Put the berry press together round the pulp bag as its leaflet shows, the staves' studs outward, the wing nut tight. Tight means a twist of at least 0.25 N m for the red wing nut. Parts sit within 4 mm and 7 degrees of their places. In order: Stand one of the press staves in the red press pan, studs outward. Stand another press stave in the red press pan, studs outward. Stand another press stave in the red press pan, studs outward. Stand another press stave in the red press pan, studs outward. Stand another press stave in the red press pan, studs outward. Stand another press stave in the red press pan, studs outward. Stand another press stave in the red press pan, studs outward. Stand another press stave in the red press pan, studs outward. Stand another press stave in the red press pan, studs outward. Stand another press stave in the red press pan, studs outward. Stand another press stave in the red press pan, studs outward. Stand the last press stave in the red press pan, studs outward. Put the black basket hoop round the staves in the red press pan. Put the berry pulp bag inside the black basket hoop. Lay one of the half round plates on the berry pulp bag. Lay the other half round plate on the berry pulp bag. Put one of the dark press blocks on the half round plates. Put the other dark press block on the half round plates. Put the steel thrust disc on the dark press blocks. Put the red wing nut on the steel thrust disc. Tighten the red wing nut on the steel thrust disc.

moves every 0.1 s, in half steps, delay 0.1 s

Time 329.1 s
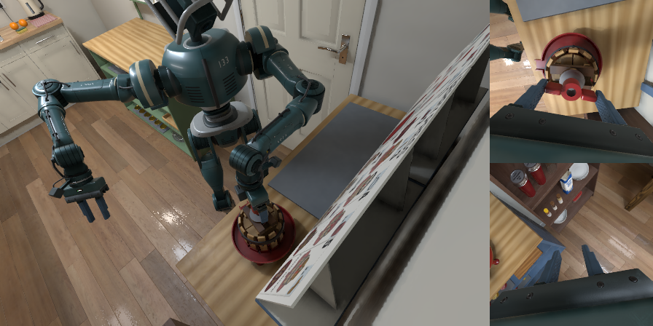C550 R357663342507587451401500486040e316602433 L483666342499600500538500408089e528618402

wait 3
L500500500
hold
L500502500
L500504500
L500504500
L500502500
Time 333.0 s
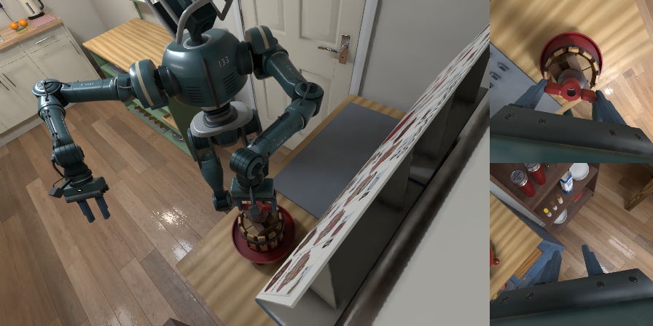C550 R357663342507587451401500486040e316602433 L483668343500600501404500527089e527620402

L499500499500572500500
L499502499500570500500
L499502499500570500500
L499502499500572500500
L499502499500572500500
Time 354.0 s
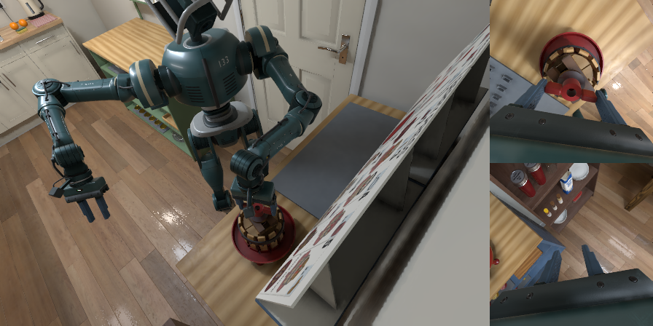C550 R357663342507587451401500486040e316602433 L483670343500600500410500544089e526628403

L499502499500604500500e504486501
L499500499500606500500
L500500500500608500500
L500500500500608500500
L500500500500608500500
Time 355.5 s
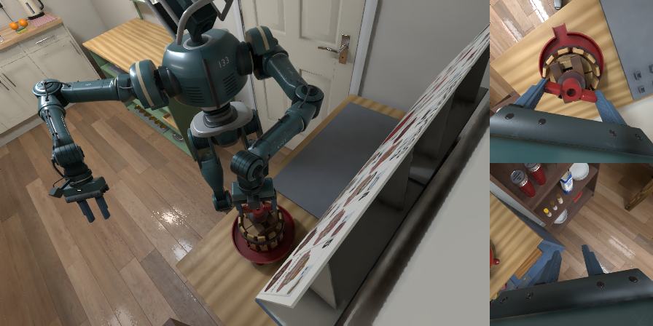C550 R357663342507587451401500486040e316602433 L483670342500600500600500493089e528622402

L499500499500514500500
hold
hold
L499500499500498500514
L499500499500498500511
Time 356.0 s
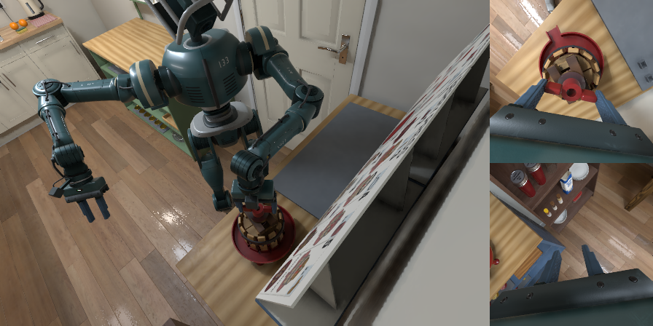C550 R357663342507587451401500486040e316602433 L483670342500600500599500487089e528622402

hold
hold
L500500500500498500500
L501500501500484500500
L501500501500466500500
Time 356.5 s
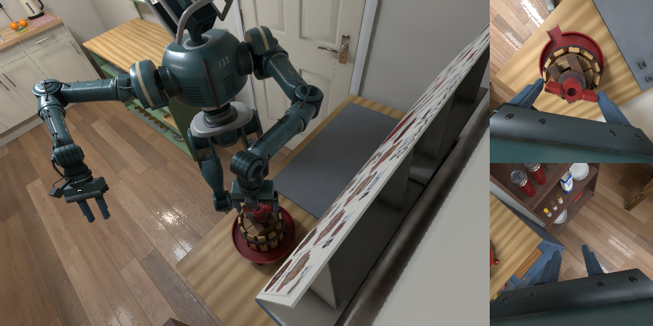C550 R357663342507587451401500486040e316602433 L483670342500600500599500489100e527622402

L500500500500444500500
L500500500500426500500
L500500500500410500500e500500500
L500500500500402500500e500498500
L500500500500398500500
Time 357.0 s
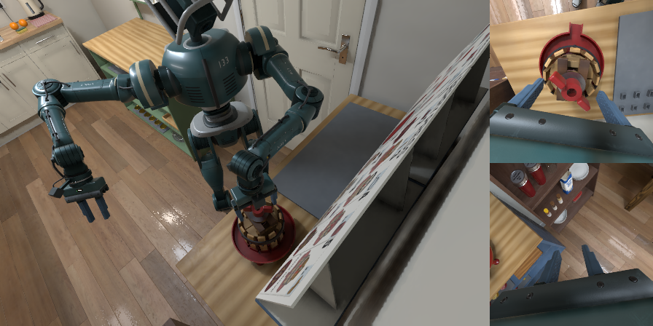C550 R357663342507587451401500486040e316602433 L483670342500600500582500557100e528623402

L500502500500398500500
L500500500500396500500
L500500500500396500500
L500500500500398500500
L500500500500398500500e499500499
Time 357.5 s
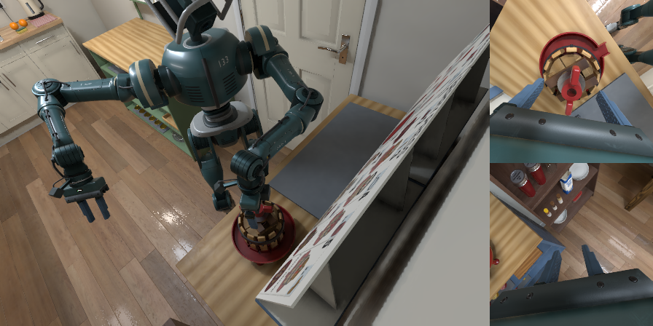C550 R357663342507587451401500486040e316602433 L483670342500600500503500600100e527626403

L500500500500398500500
L500498500500396500500
L499500501501396501500
L500500500500398500500
L500502500500406500500
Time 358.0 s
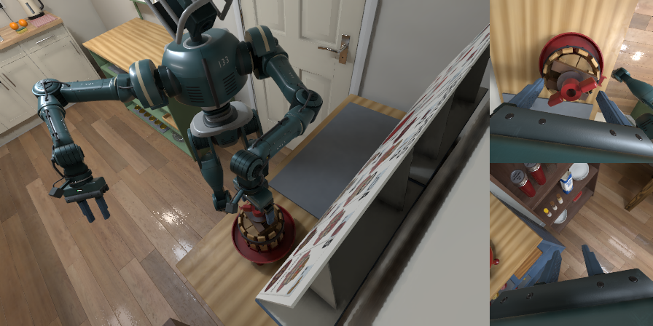C550 R357663342507587451401500486040e316602433 L483670342500600500422500562100e526627403

L500502500500416500500e500502500
L500500500500434500500
L501498499500452500500
L500500500500474500500
hold
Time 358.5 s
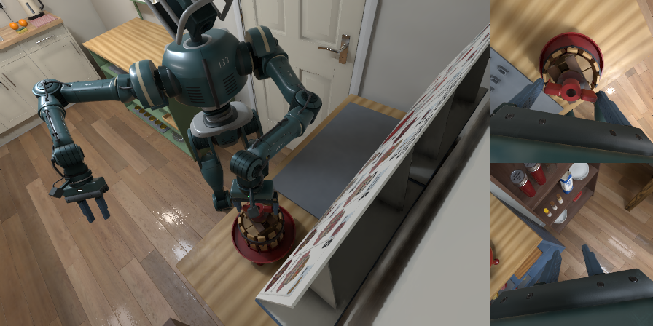C550 R357663342507587451401500486040e316602433 L483670342500600500401500513100e526628402

hold
L500500500500500500460
L500500500500500500460
L500500500500500500460
L500500500500500500460
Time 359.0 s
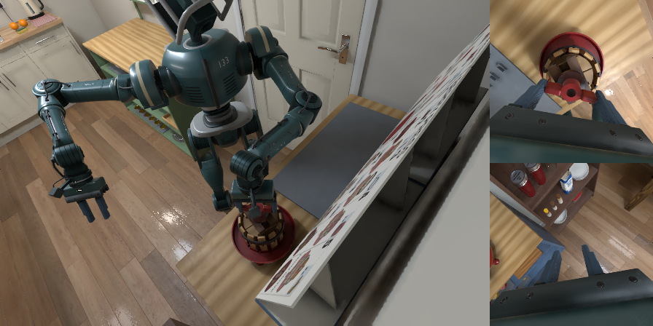C550 R357663342507587451401500486040e316602433 L483670342501600500401501513089e526628402

L500500500501500501490
L500500500501500501490
L500500500499500501490
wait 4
L500500500500524500500
L500500500500552500500
L500500500500578500500
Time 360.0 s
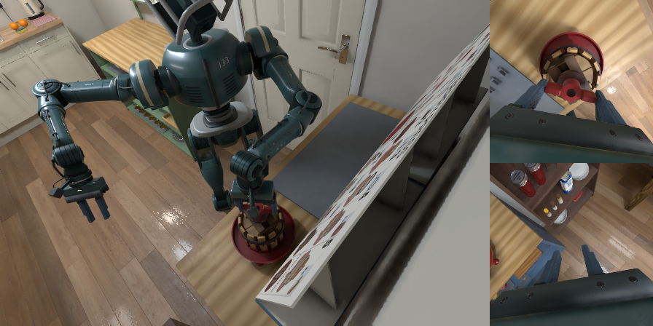C550 R357663342507587451401500486040e316602433 L483670342501600500405500530089e526628402

L500500500500596500500
L500500500500604500500
L500500500500606500500e503488500
L500500500500606500500e503486500
L500500500500606500500e503490500
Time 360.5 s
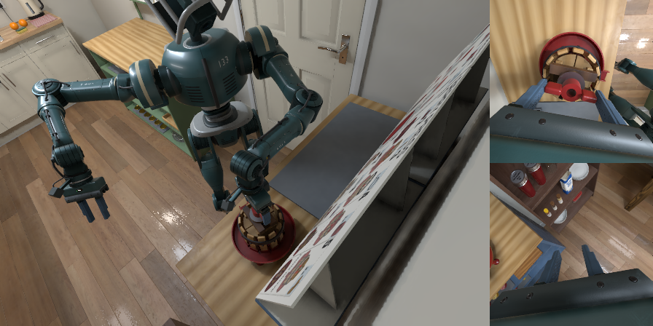C550 R357663342507587451401500486040e316601433 L483671342500600500466500594089e527625403

L500500500500606500500e501494499
L501500499500608500500e503494500
L501500499500608500500e501492499
L501500499500606500500e501492499
L501500499500606500500
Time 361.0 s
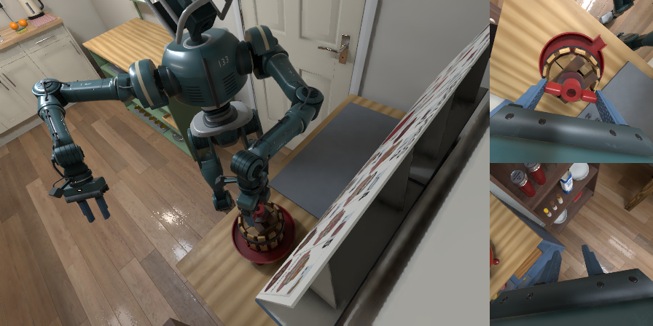C550 R357663342507587451401500486040e316602433 L483671343500600499558500581089e528624403

L501500499500608500500
L501500499500606500500
L501500499500604500500
L501500499500588500500
L501500499499566499500e500494500
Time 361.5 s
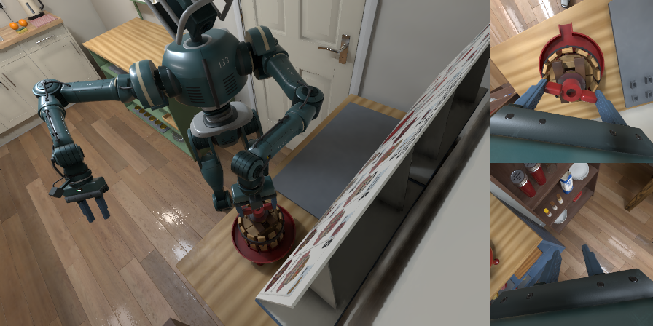C550 R357663342507587451401500486040e316602433 L483671342500600500600501509089e528623403

L501500499499536499500e500494500
Le500496500
hold
hold
L500500497499500499514
L500500497500500500511
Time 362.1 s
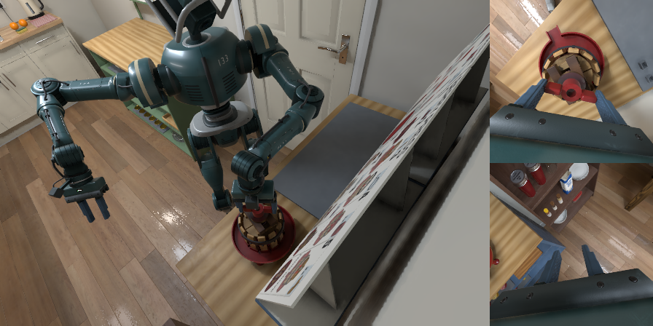C550 R357663342507587451401500486040e316601433 L483671342499600500599500487089e528623403

hold
L499500501
L499500501499496499500
L500500500499482499500
L500500500500466500500
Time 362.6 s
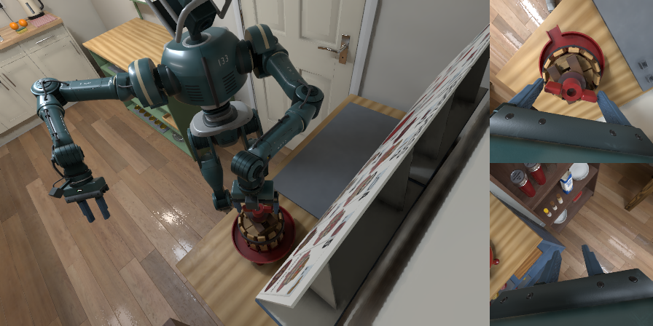C550 R357663342507587451401500486040e316601433 L483671342500600499599500489100e528623403

L500500500500444500500
L500500500500426500500
L499500501500412500500e500500500
L499500501501402501500e500500500
L500500500500398500500e500502500
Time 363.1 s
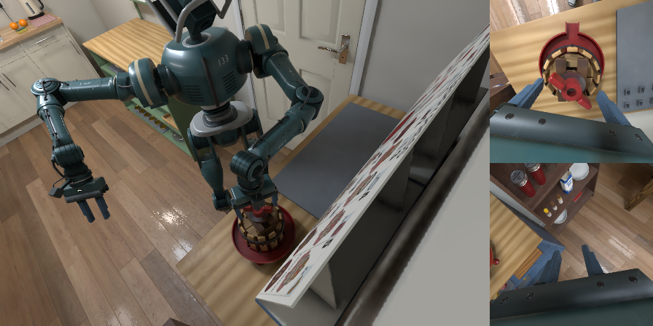C550 R357663342507587451401500486040e316601433 L483671342500600499587500549100e528623403

L500500500500396500500e499504499
L500500500500398500500
L500498500501398501500
L500500500500398500500
L500502500500398500500
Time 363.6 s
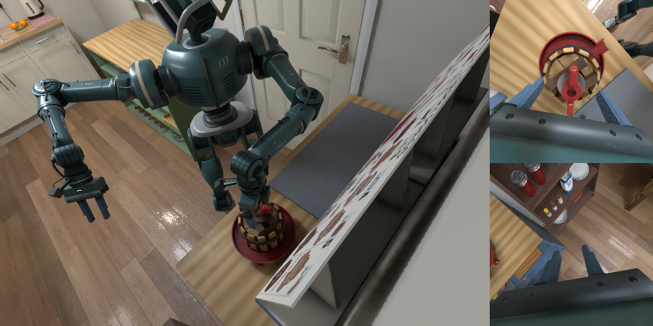C550 R357663342507587451401500486040e316602433 L483671342500600500512500599100e527625403

L499502501500398500500
L500500500500396500500e500500500
L500500500500396500500
L500500500500398500500
L500500500500406500500
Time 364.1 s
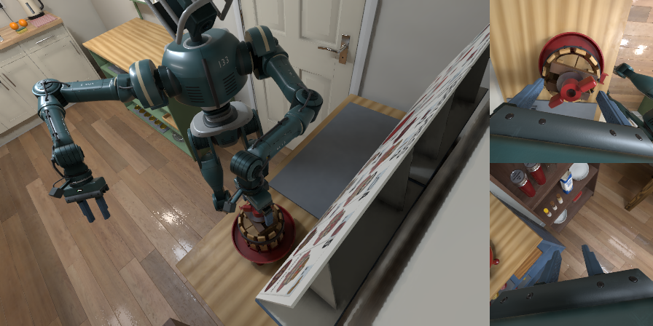C550 R357663342507587451401500486040e316602433 L483671343500600500427500569100e527627403

L500500500500416500500
L500500500500434500500
L500500500500454500500
L500500500500474500500
hold
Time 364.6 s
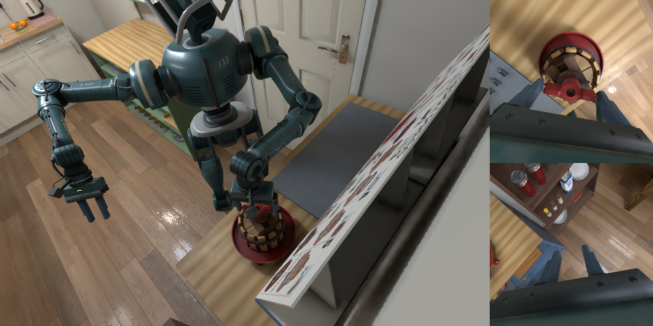C550 R357663342507587451401500486040e316602433 L483671343500600500401500514100e526628403

hold
L501500499500502500460
L501500499500500500460
L500500500500500500460
L500500500499500501460
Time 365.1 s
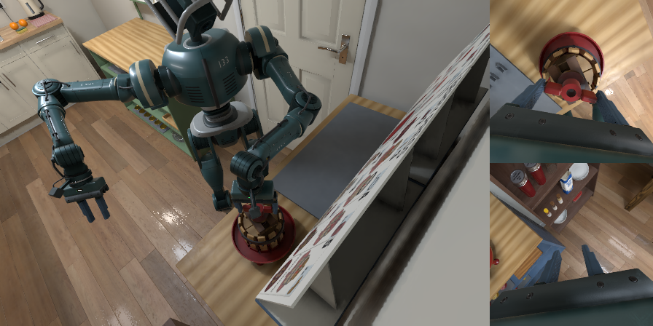C550 R357663342507587451401500486040e316602433 L483671342500600500401500513090e526628403

L500500500500500500490
L500500500500500500490
L500500500499500501490
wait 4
L499500501500524500500
L499500501500550500500
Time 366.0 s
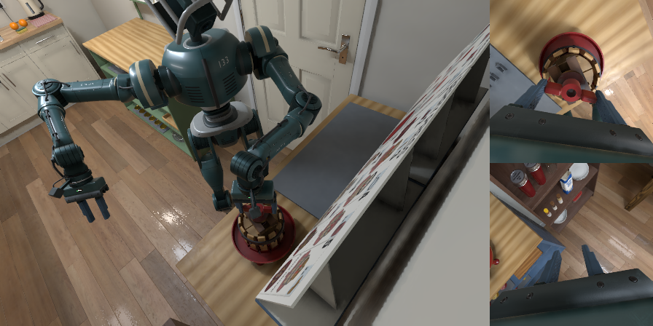C550 R357663342507587451401500486040e316602433 L483671342500600500401500514089e526628403

L499500501500578500500e506486500
L499500501500596500500
L500502500500604500500
L500500500500608500500
L500500500500608500500
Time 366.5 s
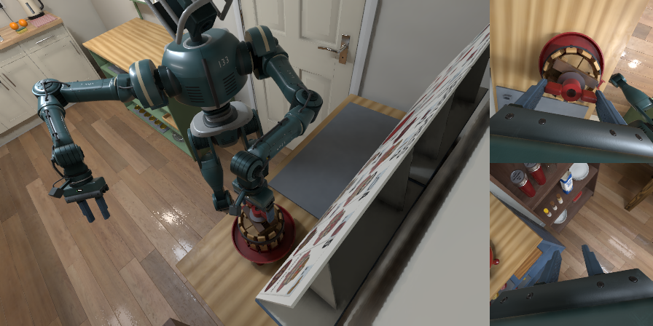C550 R357663342507587451401500486040e316602433 L483671342500600500440500580089e527626403

L500500500500606500500
L500500500500606500500
L500500500500608500500e501488499
L500500500500606500500e501486499
L500500500500606500500
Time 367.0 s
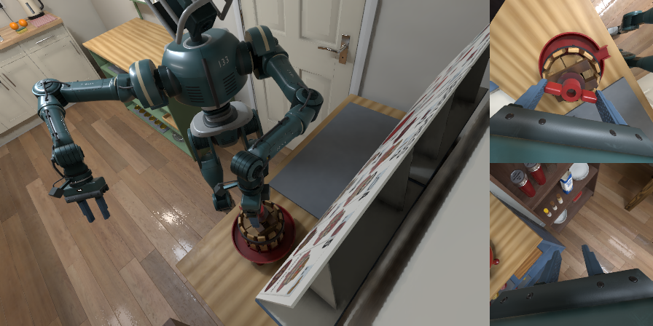C550 R357663342507587451401500486040e316601433 L483671343500600500533500594089e528624403

L500500500500606500500
L500500500500606500500
L499500499500606500500
L499500499500604500500
L499500499500588500500
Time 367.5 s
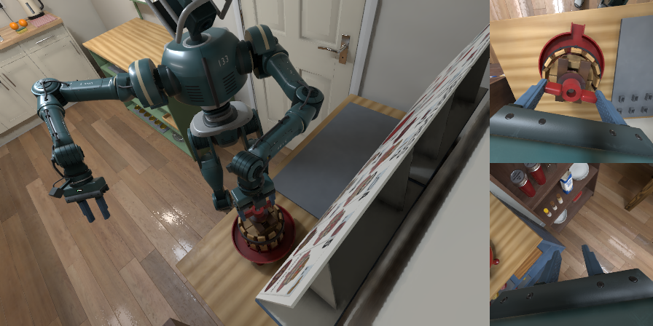C550 R357663342507587451401500486040e316601433 L483671343500600500596500527089e528624403

L499500499499566499500
L499500499499538499500e501490499
hold
hold
hold
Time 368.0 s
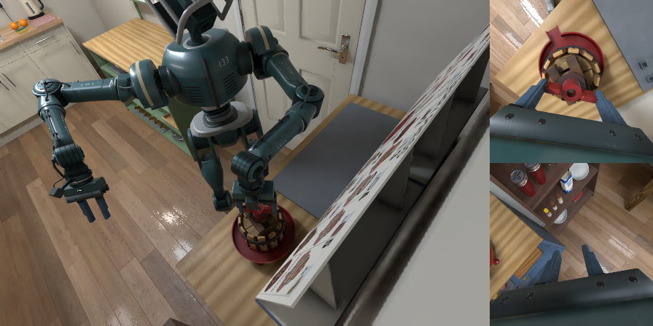C550 R357663342507587451401500486040e316602433 L483671342500600500599500487089e528622403

L497500497500500500514
L497500497500500500511
L499500499
hold
L501500501499496499500
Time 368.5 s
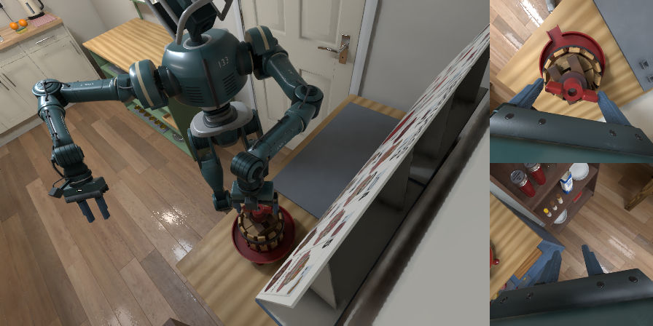C550 R357663342507587451401500486040e316602433 L483671342499600500599501487100e527622402

L501500501499482499500
L500500500500466500500
L500500500500444500500
L500500500500426500500
L501500501500412500500
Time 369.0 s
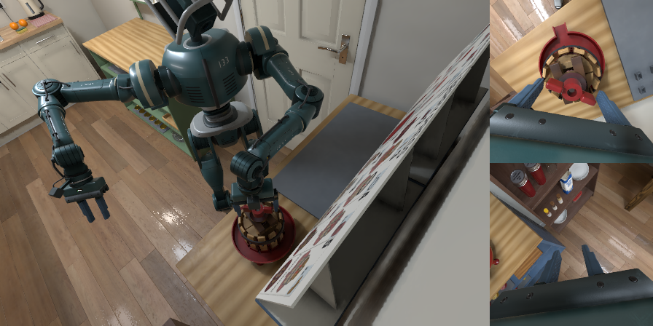C550 R357663342507587451401500486040e316602433 L483671342500600499598500518100e528623402

L501500501500402500500
L501500499500398500500e499502501
L499500499500398500500e497500500
L500500500500396500500e500500500
L501502501500396500500
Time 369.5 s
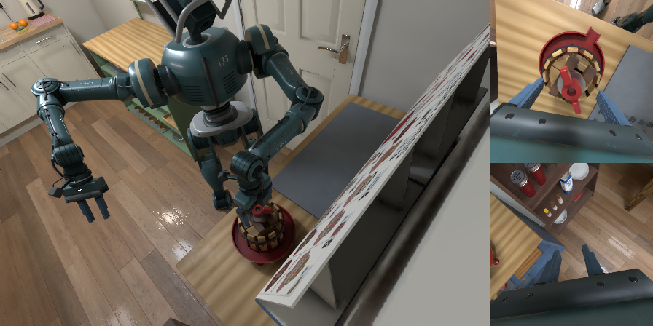C550 R357663342507587451401500486040e316602433 L483671342500600500548500588100e527624403

L500498500500396500500
L499500501501398501500
L500502500500398500500
L500500500500396500500
L499500499500398500500
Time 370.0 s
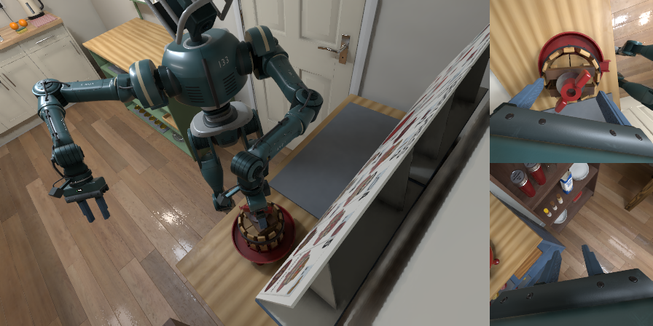C550 R357663342507587451401500486040e316602433 L483671343501600500457500590100e527627403

L499500499500400500500e499502501
L500502500500406500500e501502501
L501500501500414500500e501504501
L501500501500432500500
L500500500500452500500
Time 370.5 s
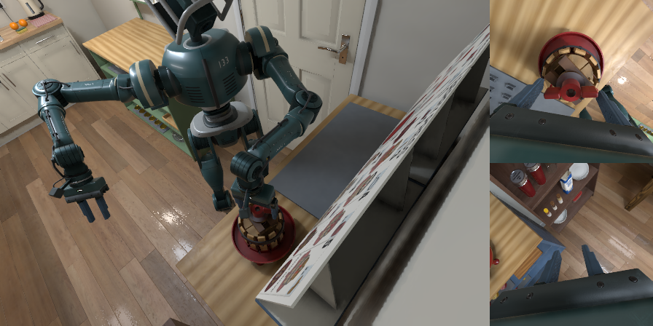C550 R357663342507587451401500486040e316602433 L483671343500600500404500529100e526628403

L500500500500474500500
hold
L500500500
L500500500500502500460
L500500500500502500460
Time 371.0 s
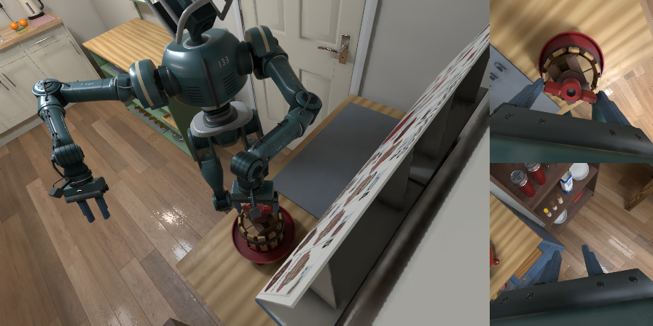C550 R357663342507587451401500486040e316602433 L483671343500600500401500512100e526628403

L500500500500500500460
L499500499500500500460
L499500499500500500490
L499500499499500501490
L499500499500500500490
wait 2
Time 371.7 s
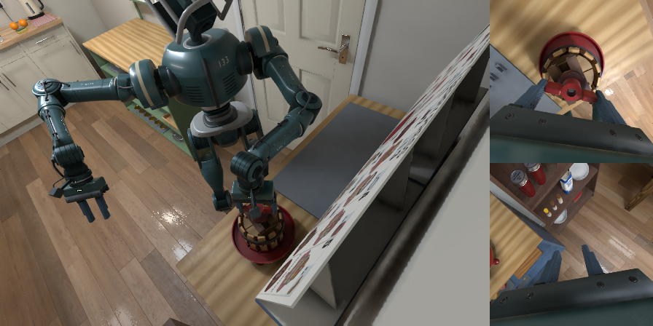C550 R357663342507587451401500486040e316602433 L483671343500600500401500513089e526628403

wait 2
L500500500500524500500
L500502500500550500500
L500500500500578500500
L500500500500596500500
L500500500500604500500e503488500
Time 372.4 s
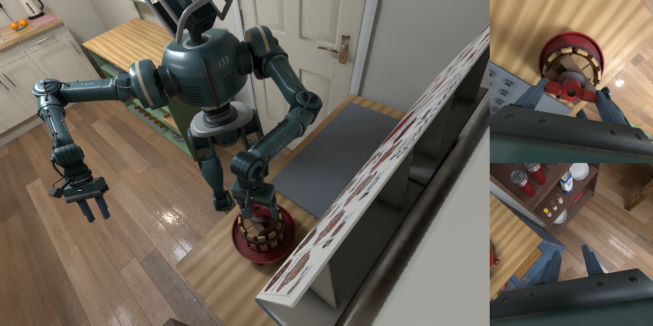C550 R357663342507587451401500486040e316602433 L483671343500600500415500552089e527628403

L500500500500606500500e503488500
L499500499500606500500e501488499
L499500499500608500500
L499500499500608500500
L499500499500608500500
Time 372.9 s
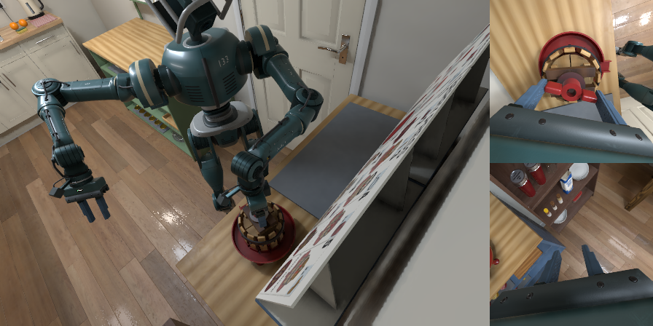C550 R357663342507587451401500486040e316601433 L483672343500600500494500600089e527625403

L499500499500608500500
L499500499500606500500
L499498499500606500500e501488499
L500498500500606500500e501488499
L500500500500606500500e501490499
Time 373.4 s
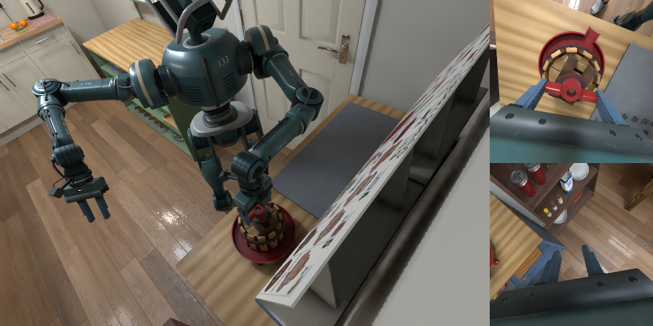C550 R357663342507587451401500486040e316602433 L483672342500600500579500561089e528624403

L500500500500604500500
L500500500500588500500
L500500500500566500500
L500500500500536500500
hold
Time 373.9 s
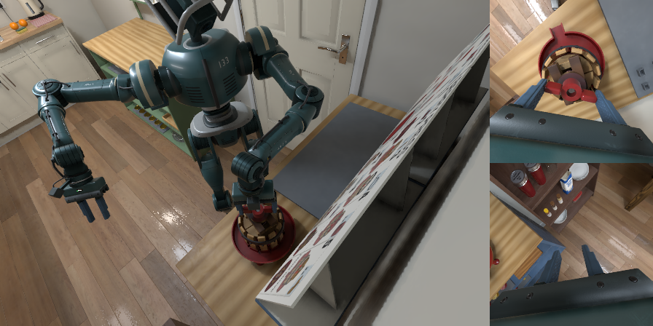C550 R357663342507587451401500486040e316602433 L483672342500600500599500489089e528623402

L500500500500502500500
hold
L500500500500500500514
L500500500500500500511
hold
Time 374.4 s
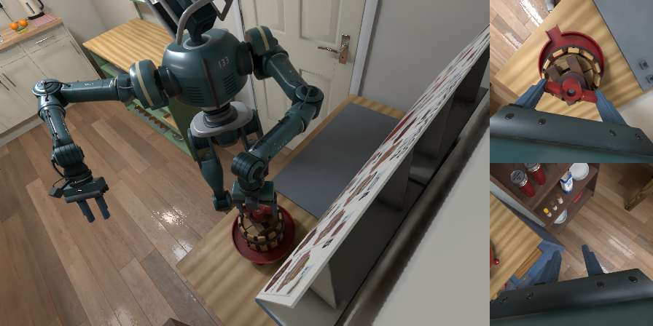C550 R357663342507587451401500486040e316602433 L483672342500600500599500487099e528623402

hold
L500500500500498500500
L500500500500484500500
L500500500500464500500
L500500500500442500500
L500500500500426500500
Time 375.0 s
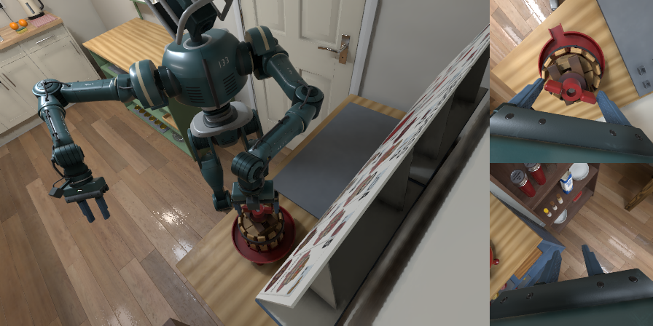C550 R357663342507587451401500486040e316602433 L483672342500600500600500505100e528624403

L500500500500412500500e500500500
L500500500500402500500e500498500
L500498500500398500500
L500500500500398500500
L500500500500398500500
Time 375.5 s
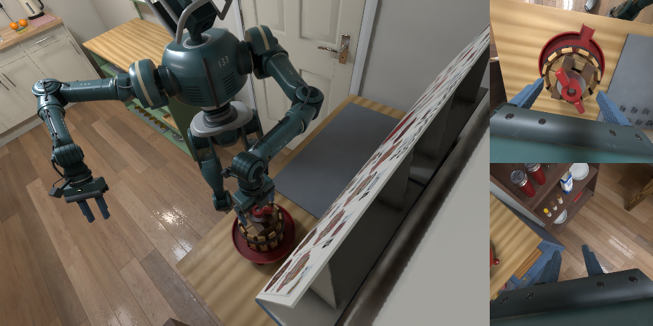C550 R357663342507587451401500486040e316601433 L483672342500600499563501578100e528624403

L499500501500398500500
L499500501500398500500
L500500500500398500500e499502499
L500500500501396501500e499500499
L500500500501396501500
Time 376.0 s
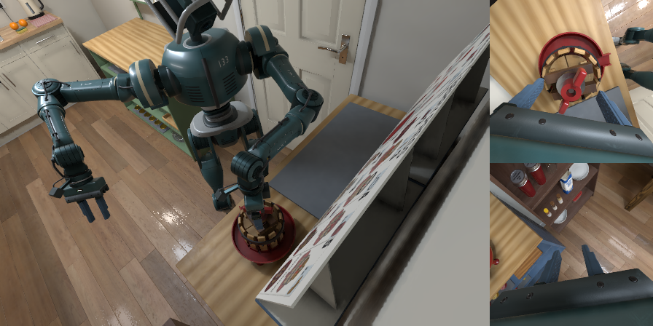C550 R357663342507587451401500486040e316602433 L483672343500600500476501597100e527626403

L499500499500396500500
L500502500500398500500
L500502500500406500500
L500502500500416500500
L500500500500434500500
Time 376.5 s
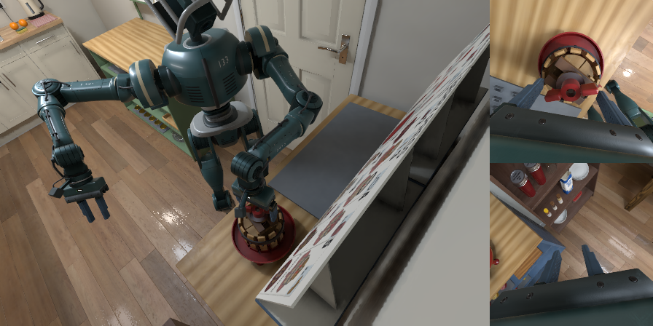C550 R357663342507587451401500486040e316602433 L483672342500600500409500541100e526629403

L500498500500452500500e500496500
L500500500500474500500
hold
hold
L501500499500502500460
